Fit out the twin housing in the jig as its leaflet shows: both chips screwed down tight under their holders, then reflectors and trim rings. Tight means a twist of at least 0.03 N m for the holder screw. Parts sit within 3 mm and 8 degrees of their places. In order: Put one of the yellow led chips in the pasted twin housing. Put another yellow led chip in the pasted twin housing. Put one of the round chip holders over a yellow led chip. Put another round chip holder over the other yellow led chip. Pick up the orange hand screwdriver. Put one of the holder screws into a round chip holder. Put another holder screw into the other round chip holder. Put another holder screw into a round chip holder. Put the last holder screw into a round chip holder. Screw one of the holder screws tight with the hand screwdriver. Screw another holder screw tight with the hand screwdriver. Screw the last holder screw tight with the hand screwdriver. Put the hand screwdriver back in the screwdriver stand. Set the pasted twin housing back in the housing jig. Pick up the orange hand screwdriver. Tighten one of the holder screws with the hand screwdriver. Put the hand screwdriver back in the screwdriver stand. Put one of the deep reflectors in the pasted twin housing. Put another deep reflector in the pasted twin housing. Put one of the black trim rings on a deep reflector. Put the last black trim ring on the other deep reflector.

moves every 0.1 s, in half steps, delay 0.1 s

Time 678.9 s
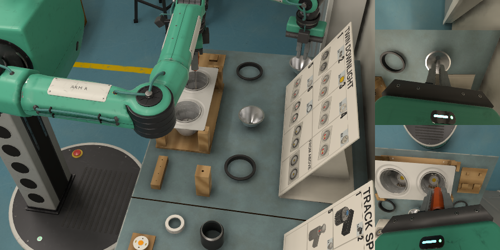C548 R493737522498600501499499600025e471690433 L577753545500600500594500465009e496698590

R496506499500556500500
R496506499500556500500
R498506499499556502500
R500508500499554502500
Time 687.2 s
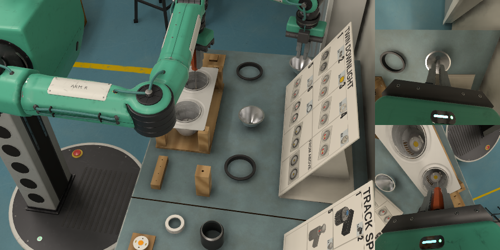C548 R493737522499600499415499552025e471690433 L577753545500600500594500465009e496698590

R497506497500518500500
R497508497500518500500
R497508497500518500500
R496506500498518499500
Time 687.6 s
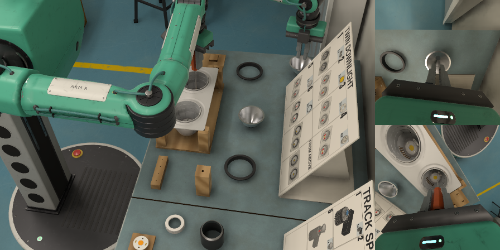C548 R493737522499600500423499563025e471690433 L577753545500600500594500465009e496698590

R496506500498520499500
R498506499499520502500
R499508497501518503500
R496508499500518500500
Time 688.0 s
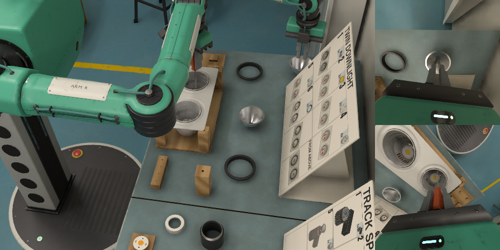C548 R493737522498600499432499573025e471690433 L577753545500600500594500465009e496698590

R497506497500520500500
R497506497500520500500
R496508499500520500500
R496508500498518499500
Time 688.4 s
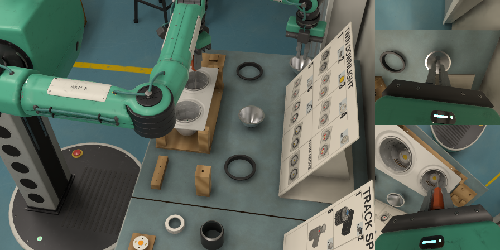C548 R493737522499600500442499582025e471690433 L577753545500600500594500465009e496698590

R499506497499518502500
R498506499499518502500
R496508499500520500500
R497508497500518500500
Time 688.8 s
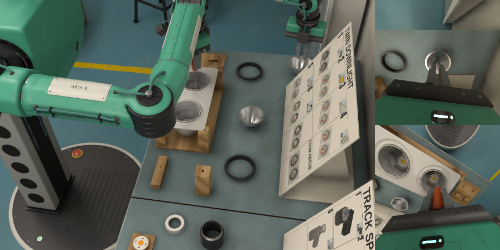C548 R493737522498600500453500588025e471690433 L577753545500600500594500465009e496698590

R496506499500518500500
R499506497499520502500
R499508497499528502500
R496508499500542500500
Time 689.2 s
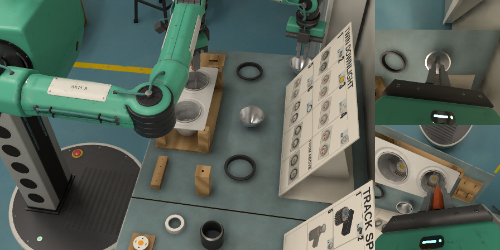C548 R493737522498600500466499594025e471690433 L577753545500600500594500465009e496698590

R496506499498550499500
R497506497500554500500
R498508499499556502500
R499508497499556502500
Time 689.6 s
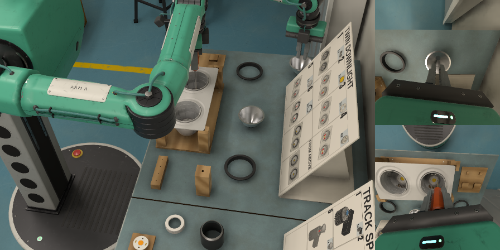C548 R493737522498600501502499600025e471690432 L577753545500600500594500465009e496698590

R497508497500556500500
R497506497500556500500
R499506497499556502500
R499508497499556502500
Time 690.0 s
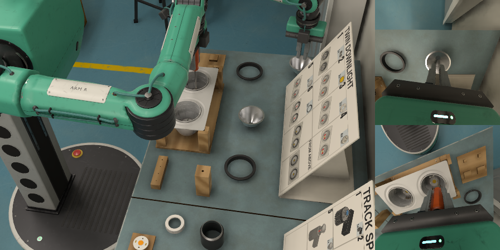C548 R493737522498600502541499591025e471691432 L577753545500600500594500465009e496698590

R496508499498556499500
R496506499498556499500
R499500497499542502500
R498496499499516502500
